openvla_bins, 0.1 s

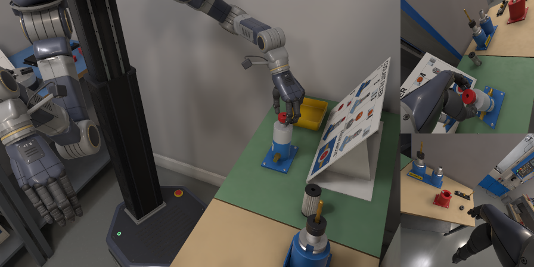R -274 124 688, 7 77 63, 65 44 -62, 96, tips 15 -12 123, 21 106 124, 4 106 125, -13 107 122, -28 104 102. L 263 -57 1091, 7 77 64, -42 -55 72, 47, tips 15 -16 124, 24 -77 125, 6 -78 125, -10 -40 63, -22 -40 57. Base. Camera 838, -7 -78 -63

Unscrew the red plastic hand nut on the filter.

128 128 128 128 128 128 255 128 128 128 128 128 128 128 128 128 128 128 128 128 128 128 128 128 128 130 156 150 125 128 128 128 128 128 128 128 128 128 128 128 128 128 128 129 128 128 128
